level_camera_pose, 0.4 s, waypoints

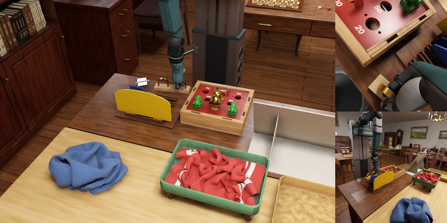R 24 926 1396, 13 80 59, -18 60 -78, 4, tips 15 36 124, 21 56 126, 4 56 125. Base. Camera 972, -3 62 78, 100 5 0
R506731599513580559482560422004t500500500i500500500m500500500 B500500500

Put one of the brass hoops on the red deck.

R506731599513580559483560422000t500509497i499493497m500497498
